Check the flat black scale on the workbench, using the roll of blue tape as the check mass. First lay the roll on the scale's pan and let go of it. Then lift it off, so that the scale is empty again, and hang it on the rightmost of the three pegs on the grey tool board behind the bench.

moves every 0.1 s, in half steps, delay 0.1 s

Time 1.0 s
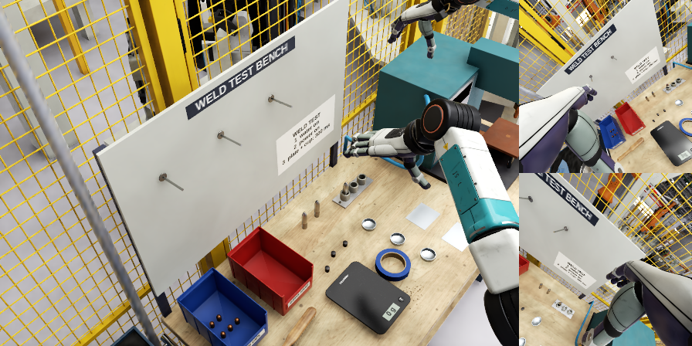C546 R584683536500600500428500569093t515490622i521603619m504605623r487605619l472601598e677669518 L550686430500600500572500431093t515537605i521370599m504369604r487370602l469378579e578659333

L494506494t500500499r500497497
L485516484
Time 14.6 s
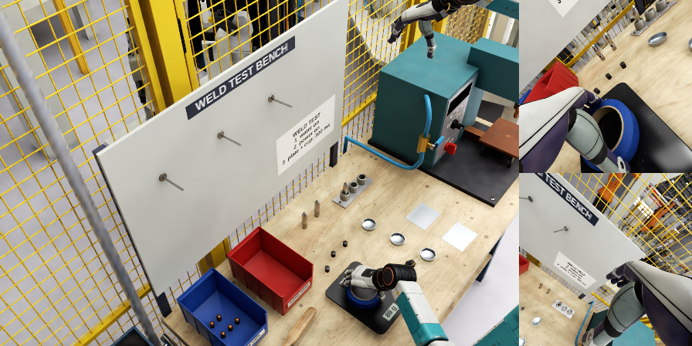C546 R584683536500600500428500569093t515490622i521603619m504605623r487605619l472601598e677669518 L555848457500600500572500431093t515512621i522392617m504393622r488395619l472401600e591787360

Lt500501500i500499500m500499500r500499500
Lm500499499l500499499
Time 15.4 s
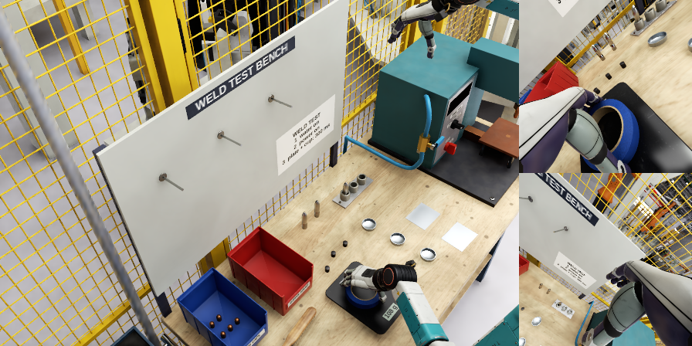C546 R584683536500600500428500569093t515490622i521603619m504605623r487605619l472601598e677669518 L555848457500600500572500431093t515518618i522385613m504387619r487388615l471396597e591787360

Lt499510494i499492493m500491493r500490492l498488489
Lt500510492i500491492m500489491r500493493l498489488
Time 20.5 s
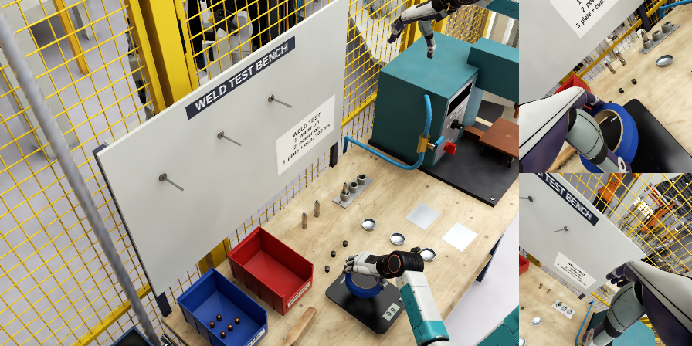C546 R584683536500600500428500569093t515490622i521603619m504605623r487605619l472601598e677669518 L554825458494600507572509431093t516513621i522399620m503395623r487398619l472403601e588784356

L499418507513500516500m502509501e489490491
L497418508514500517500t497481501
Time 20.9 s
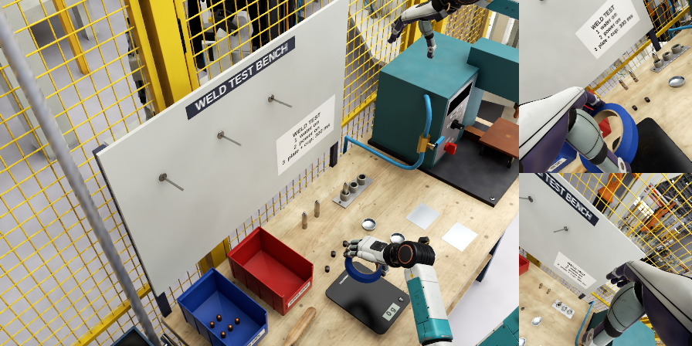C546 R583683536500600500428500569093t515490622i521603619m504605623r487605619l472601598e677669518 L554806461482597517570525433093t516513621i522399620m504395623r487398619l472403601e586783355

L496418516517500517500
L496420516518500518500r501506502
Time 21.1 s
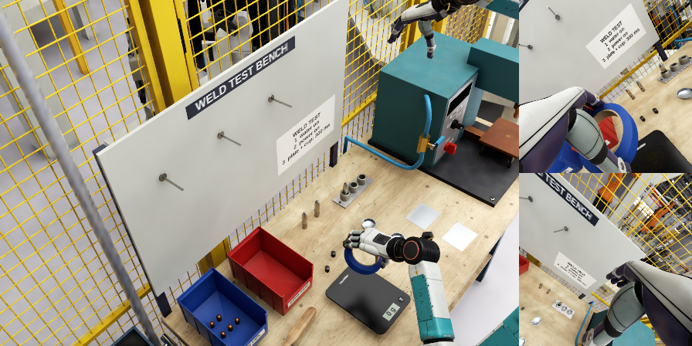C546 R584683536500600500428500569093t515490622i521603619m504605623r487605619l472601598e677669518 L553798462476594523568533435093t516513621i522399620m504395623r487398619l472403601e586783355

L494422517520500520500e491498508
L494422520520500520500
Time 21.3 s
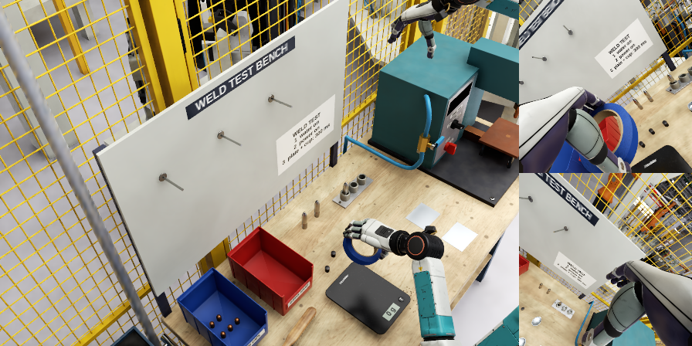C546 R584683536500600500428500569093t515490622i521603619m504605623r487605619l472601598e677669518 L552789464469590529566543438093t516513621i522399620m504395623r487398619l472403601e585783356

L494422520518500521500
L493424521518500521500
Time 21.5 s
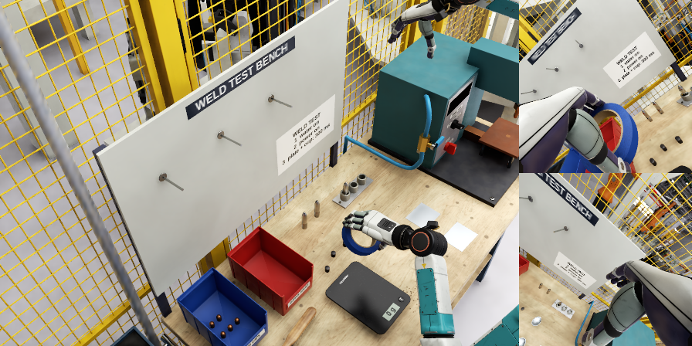C546 R583683536500600500428500569093t515490622i521603619m504605623r487605619l472601598e677669518 L551780467462585536562552441093t516513621i522399620m504395623r487398619l472403601e584783358

L491424523520500520500
L491426523521500521500
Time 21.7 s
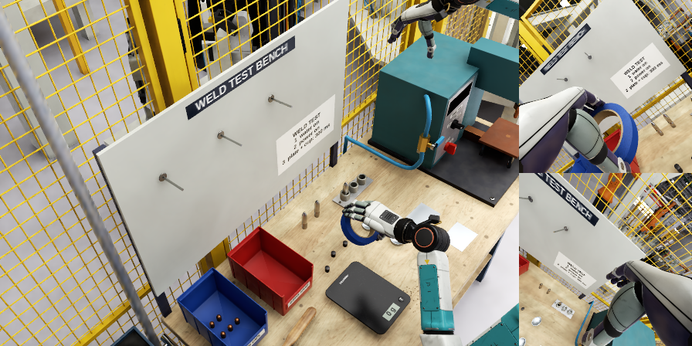C546 R584683536500600500428500569093t515490622i521603619m504605623r487605619l472601598e677669518 L550772469456579542558561445093t516513621i522399620m504395623r487398619l472403601e584783361

L489428523520500523500e493498524
L487428527520500523500
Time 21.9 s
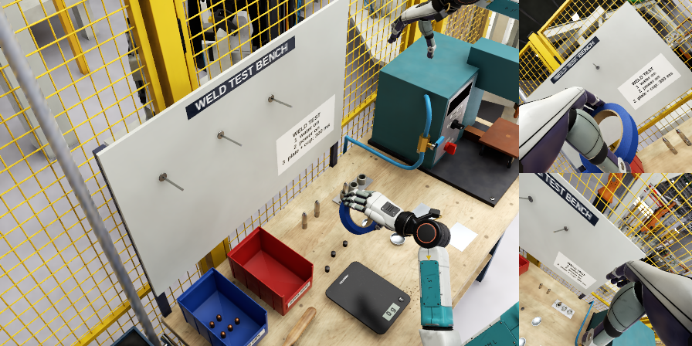C546 R584683536500600500428500569093t515490622i521603619m504605623r487605619l472601598e677669518 L549764472450572547552569450093t516513621i522399620m504395623r487398619l472403601e583783363

L484428530520500520500
L483430531520500520500
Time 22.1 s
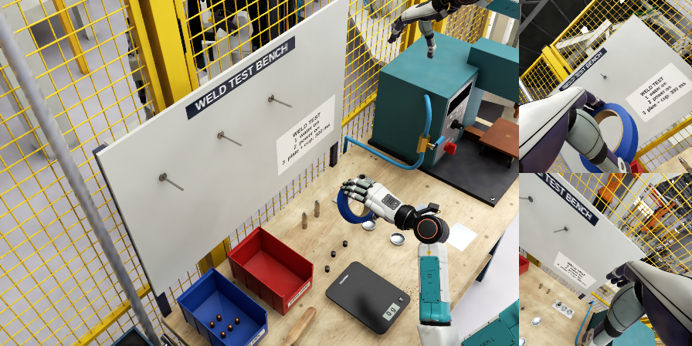C546 R583683536500600500428500569093t515490622i521603619m504605623r487605619l472601598e677669518 L547756475444564552546577456093t516513621i522399620m504395623r487398619l472403601e583783367

L480430534520500520500
L479434535520500520500t496482501i497516503m502508501e488494540
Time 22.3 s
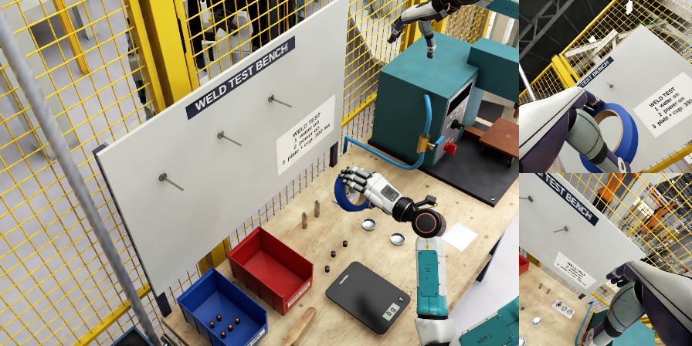C546 R584683536500600500428500569093t515490622i521603619m504605623r487605619l472601598e677669518 L545748479440556557541583461093t516513621i522399620m504395623r487398619l472403601e582783372

L474436537520500520500
L472438539517502520500
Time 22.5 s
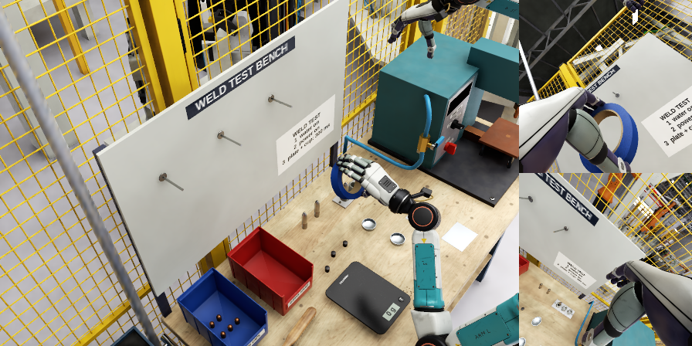C546 R584683536500600500428500569093t515490622i521603619m504605623r487605619l472601598e677669518 L542740483436547560534588468093t516513621i522398620m504395623r487397619l472403601e581782376

L469440542517500517500t496480501i497518503m502510501r501507502
L467444547517500517500t497477501i497520503r502508502
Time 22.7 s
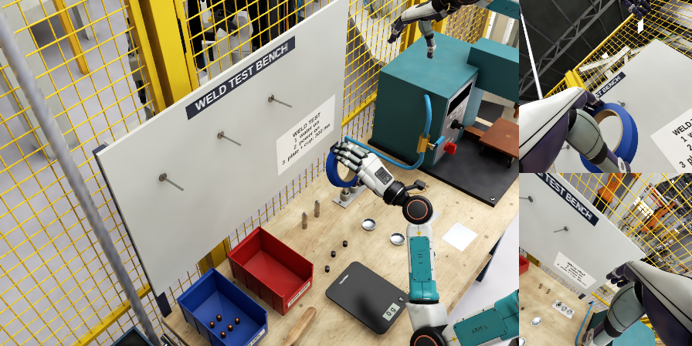C546 R583683536500600500428500569093t515490622i521603619m504605623r487605619l472601598e677669518 L538733488433539563528592473093t516513621i522398620m504395623r487397619l472403601e580781382

L464450549517500517500m502511501
L462456549515500516500
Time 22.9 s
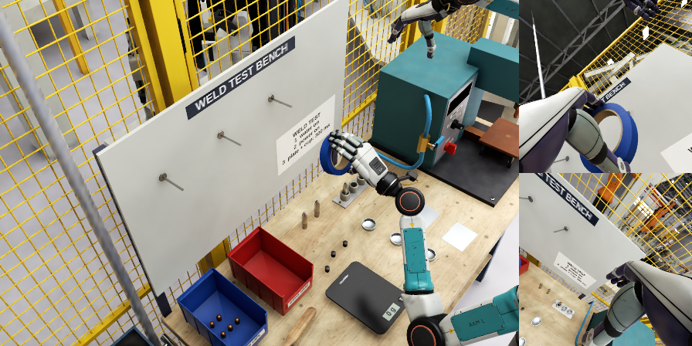C546 R584683536500600500428500569093t515490622i521603619m504605623r487605619l472601598e677669518 L533726495430528566520596481093t516513621i521398620m504395623r488397619l472403601e580780389

L457462554514500514500e501484564
L454468556513500513500r501508502
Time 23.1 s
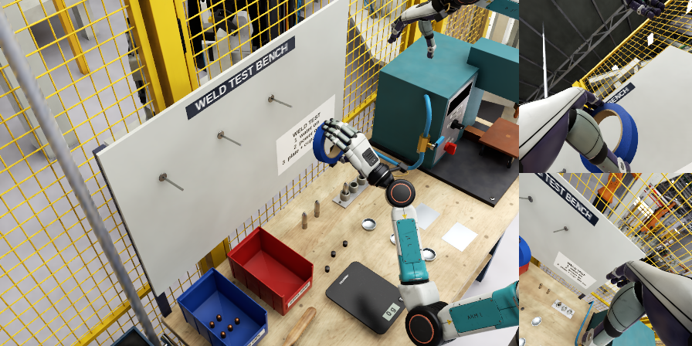C546 R584683536500600500428500569093t515490622i521603619m504605623r487605619l472601598e677669518 L530723499429523567517597484093t516513621i521398620m504395623r488397619l472403601e580779396

L454478554511500511500e495476555
L457488548508500509500e481468541
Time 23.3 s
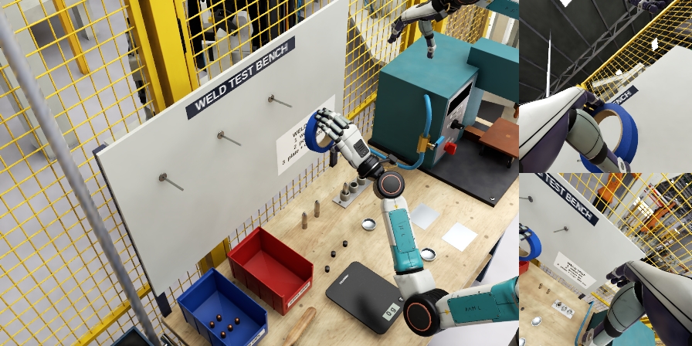C546 R583683536500600500428500569093t515490622i521603619m504605623r487605619l472601598e677669518 L525719506428516568512599489093t516513621i521399620m504395623r488397620l472403601e580776403

L463492539506500506500e476466527
L469496531e476466518
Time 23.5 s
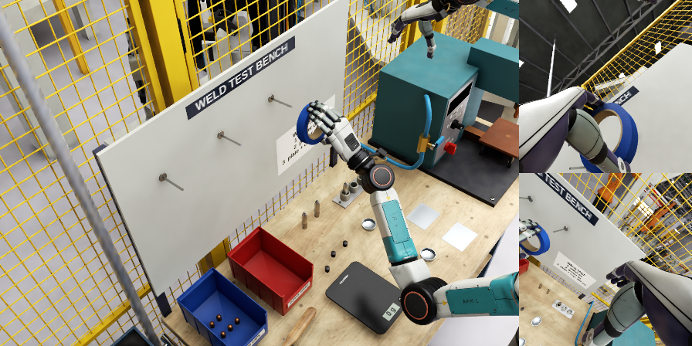C546 R583683536500600500428500569093t515490622i521603619m504605623r487605619l472601598e677669518 L519718512428512568509599492093t516513621i521399620m504395623r487397620l472403601e577772406

L479498521501500501500e479472510
L486498514
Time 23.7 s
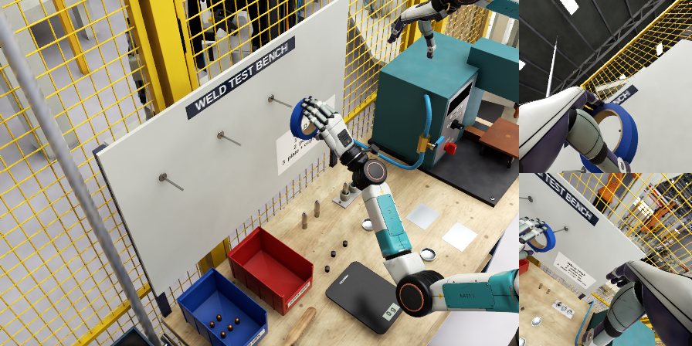C546 R583683536500600500428500569093t515490622i521603619m504605623r487605619l472601598e677669518 L517718514428511568508599492093t516513621i521398620m504395623r487397620l472403601e575769408

hold
L499498501
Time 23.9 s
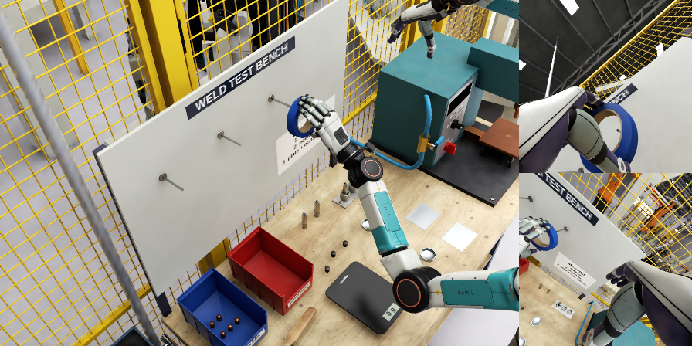C546 R583683536500600500428500569093t515490622i521603619m504605623r487605619l472601598e677669518 L515718515428511568508599492093t516513621i521398620m504395623r487397620l472403601e574768408

Lt496478501i498520504r502509502
hold
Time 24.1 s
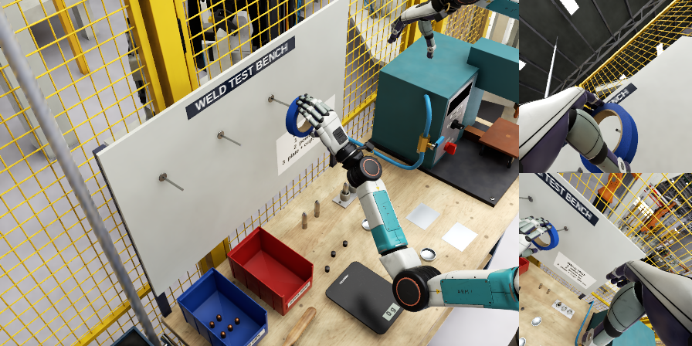C546 R584683536500600500428500569093t515490622i521603619m504605623r487605619l472601598e677669518 L515718516428511568508599492093t516513621i521398620m504395623r487397620l472403601e574768408

L499498501
L490500510
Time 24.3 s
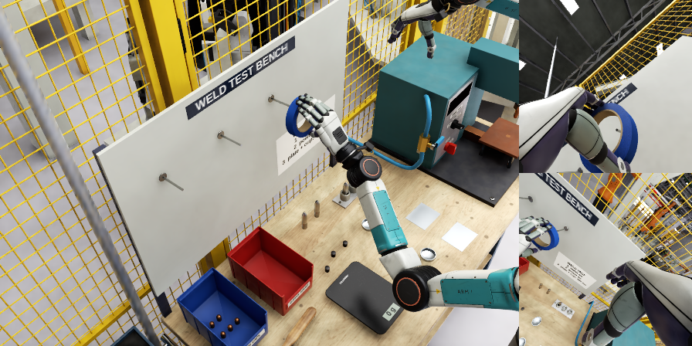C546 R584683536500600500428500569093t515490622i521603619m504605623r487605619l472601598e677669518 L515718516428511568508599492093t515513621i522399620m504395623r488398620l472403601e574768409

L479502524t496480501i497519503m503509501r501509502
L469506537t496482501i497518503r501508502
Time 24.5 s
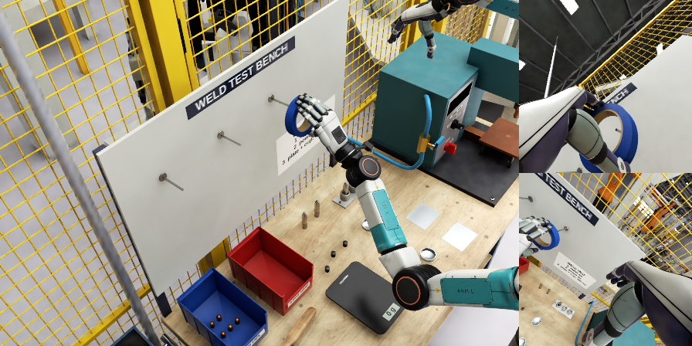C546 R584683536500600500428500569093t515490622i521603619m504605623r487605619l472601598e677669518 L514718517428511568508599493093t515513621i522399620m504395623r488398620l472403601e574766411

L463510545t496483501m502508501
L463514545t496481501i497519503m502509501
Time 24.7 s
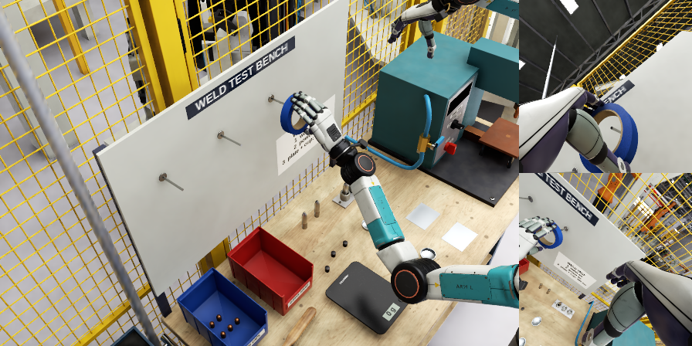C546 R584683536500600500428500569093t515490622i521603619m504605623r487605619l472601598e677669518 L510719522428511568508599493093t515513621i521398620m504395623r488398620l472403601e573761415

L466516537t496479501i497520503m502510501
L474516525r501509502
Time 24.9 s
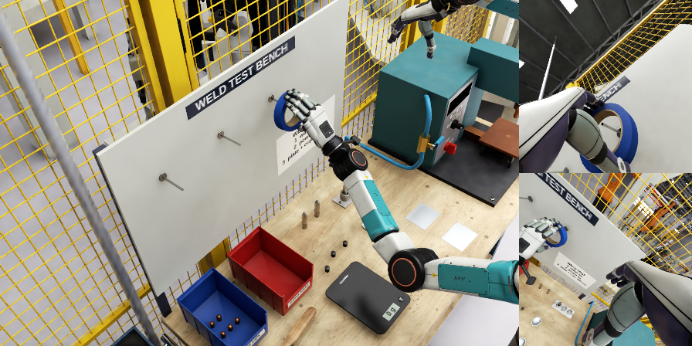C546 R583683536500600500428500569093t515490622i521603619m504605623r487605619l472601598e677669518 L506721527428511568508599493093t515513621i521399620m504395623r488398620l472403601e571756419

L484514515
L493512507
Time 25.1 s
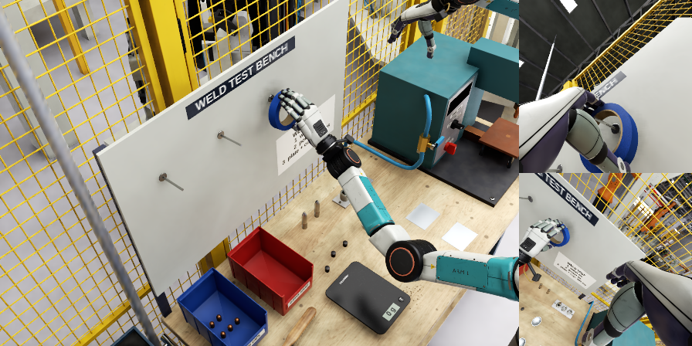C546 R583683536500600500428500569093t515490622i521603619m504605623r487605619l472601598e677669518 L503723529428511568508599493093t515513621i521399620m504395623r487398620l472403601e570753421

L499508501
hold
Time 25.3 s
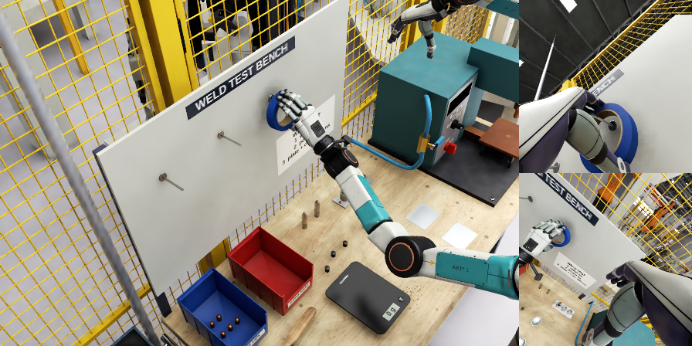C546 R583683536500600500428500569093t515490622i521603619m504605623r487605619l472601598e677669518 L502724530428511568508599493093t515513621i521399620m504395623r487398620l472403601e570753421

Li498520504
hold
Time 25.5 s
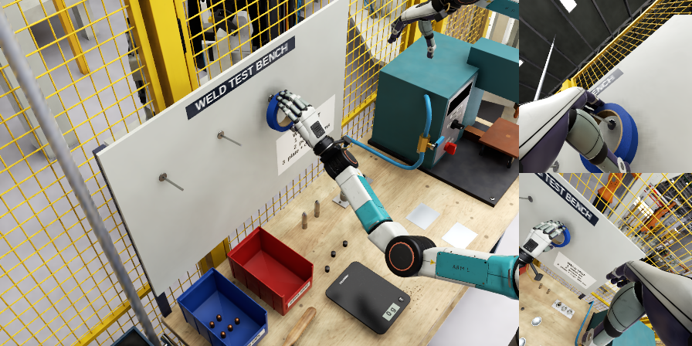C546 R584683536500600500428500569093t515490622i521603619m504605623r487605619l472601598e677669518 L502725530428511568508599493093t515513621i521399620m504395623r487398620l472403601e570753421

hold
Lt496480501i497517503m502509501
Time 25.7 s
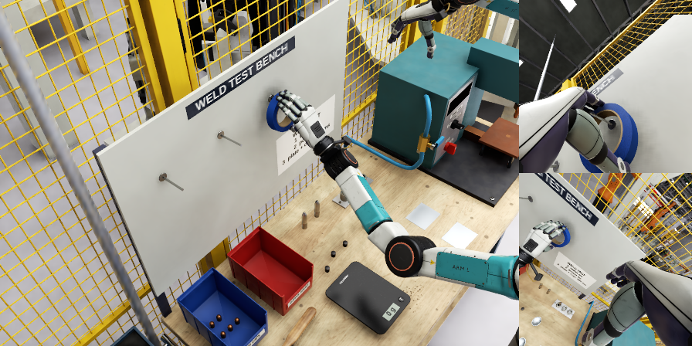C546 R583683536500600500428500569093t515490622i521603619m504605623r487605619l472601598e677669518 L502725530428511568508599492093t515513621i522399620m504395623r487398620l472403601e570753421

L500502500t497482501i497516503m502508501r501508502
L501504499t497483501i497515503m502507501r501507502
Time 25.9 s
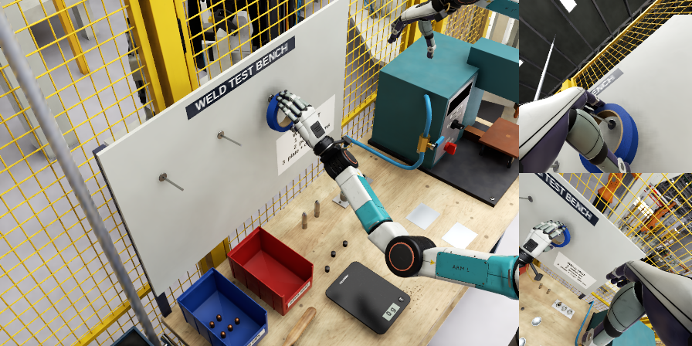C546 R584683536500600500428500569093t515490622i521603619m504605623r487605619l472601598e677669518 L502725530428511568508599492093t515513621i521399620m504395623r487398620l472403601e570753421

Lt497484501i497517503
L501502499t497483501i497518503
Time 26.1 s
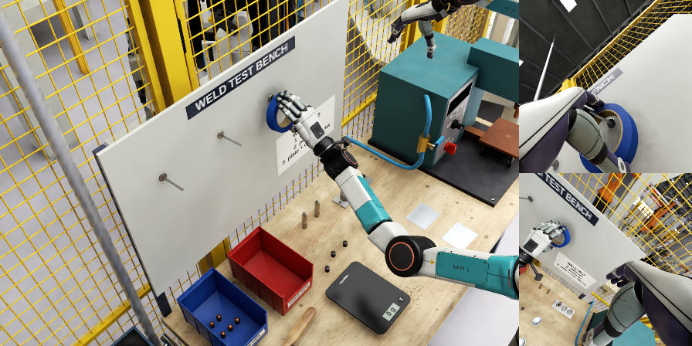C546 R583683536500600500428500569093t515490622i521603619m504605623r487605619l472601598e677669518 L502725530428511568508599492093t516513621i521398620m504395623r487397620l472403601e570753421

L501502499
L501504499t497479501i498520503m502509501
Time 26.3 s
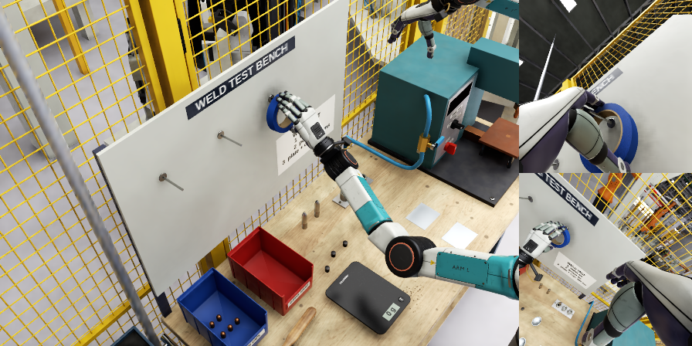C546 R584683536500600500428500569093t515490622i521603619m504605623r487605619l472601598e677669518 L502726530428511568508599493093t516513621i521398620m504395623r487397620l472403601e570753421

L501504499
L501498499i498521504m502510501r501509502
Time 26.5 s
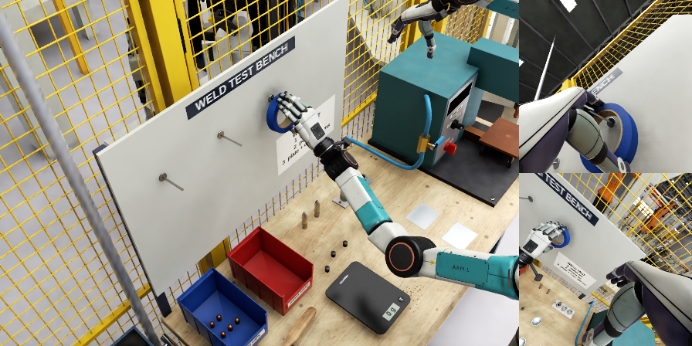C546 R584683536500600500428500569093t515490622i521603619m504605623r487605619l472601598e677669518 L502726530428511568508599493093t516512621i521398619m504395622r487397620l472403601e570753421

hold
hold
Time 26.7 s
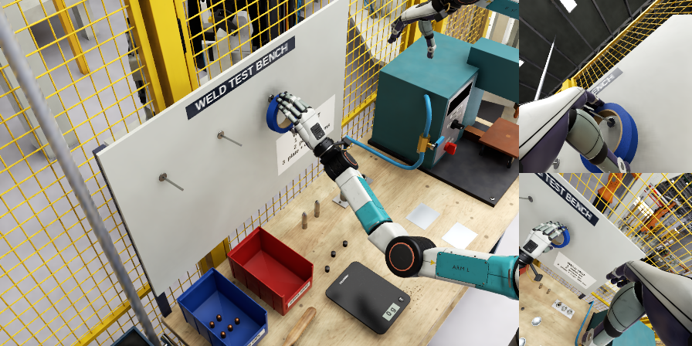C546 R583683536500600500428500569093t515490622i521603619m504605623r487605619l472601598e677669518 L502726530428511568508599492093t516513621i521398620m504395622r487397620l472403601e570753421

hold
hold
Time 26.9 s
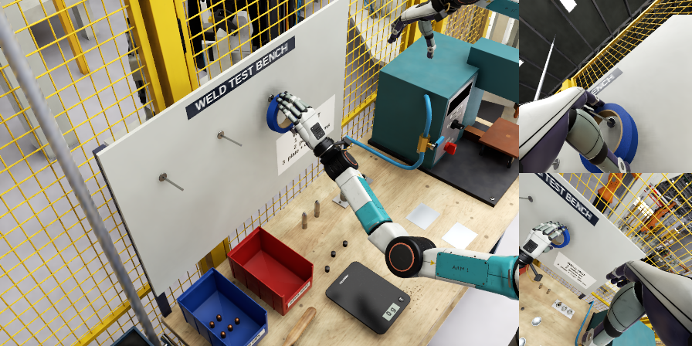C546 R584683536500600500428500569093t515490622i521603619m504605623r487605619l472601598e677669518 L502726530428511568508599492093t516513621i521398620m504395622r487398620l472403601e570753421

hold
Lt498483502i498517503m502508501r501507502
Lt499494501i499506502m501503501r501503501
Lt500501500i500499500m500499500r500499500
Ll500499499
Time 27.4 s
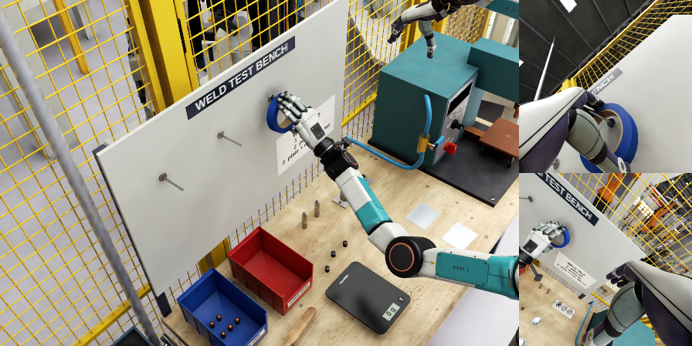C546 R584683536500600500428500569093t515490622i521603619m504605623r487605619l472601598e677669518 L502726530428511568508599492093t516514621i522397619m504394622r487396620l472403601e570753421

Lt499501499m500499499l500498499
Li499500500r500499500
Lt500502498i500498499m500498498r500498499l500497498
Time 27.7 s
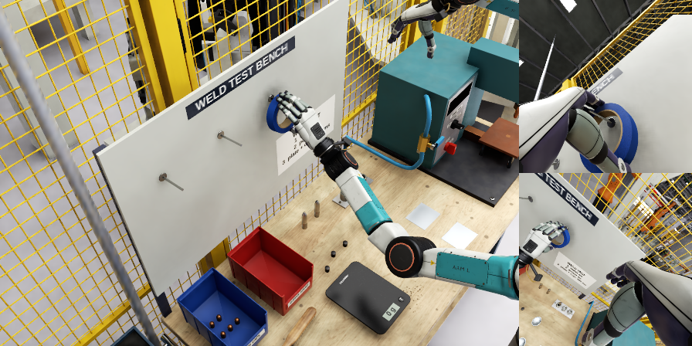C546 R584683536500600500428500569093t515490622i521603619m504605623r487605619l472601598e677669518 L502726530428511568508599492093t516515620i522396619m504393622r487395619l472402600e570753421

Lt499505496i500494496m500494496r500492496l500492495
Lt504510494i500487492m500490494r500488493l500488492
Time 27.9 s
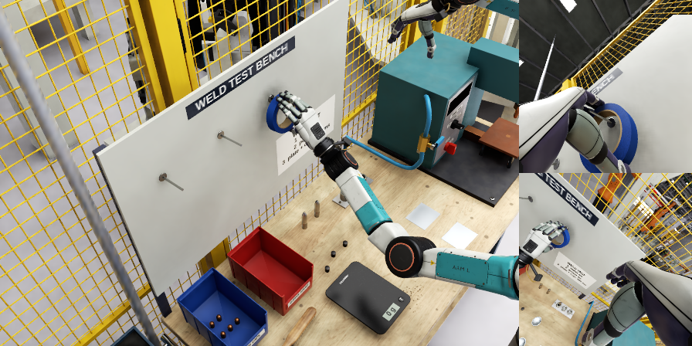C546 R584683536500600500428500569093t515490622i521603619m504605623r487605619l472601598e677669518 L502726530428511568508599492093t516517619i521394618m504391620r487393618l472399598e570753421

Lt499510495i500487491m500489493r500486492l500488492
Lt499509494i500488491m500488491r500488491l499490491
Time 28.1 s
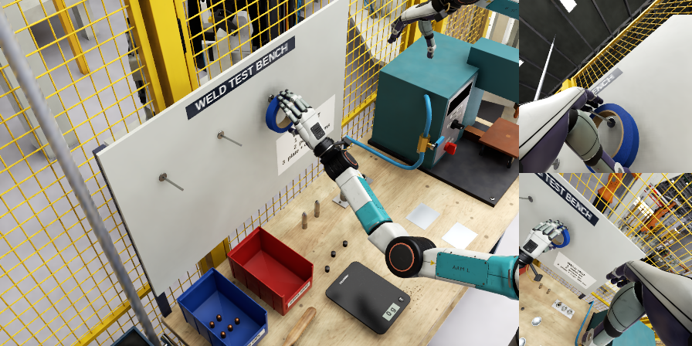C546 R584683536500600500428500569093t515490622i521603619m504605623r487605619l472601598e677669518 L502726530428511568508599492093t516524615i521384611m504382615r487382612l471389592e570753421

Lt498510492i500489491m500488490r501489491l498490490
Lt500512490i500489490m500488490r501489491l498490489
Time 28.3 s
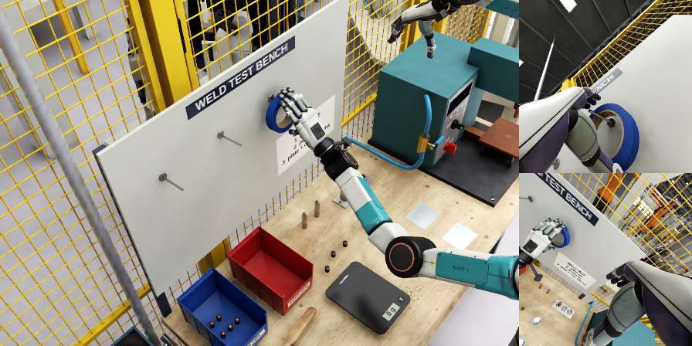C546 R584683536500600500428500569093t515490622i521603619m504605623r487605619l472601598e677669518 L502726530428511568508599492093t513526614i522379607m504376610r487377608l471385588e570753421

Lt502511491i500490492m500491493
Lt501504495m500495496r500494494l499496494
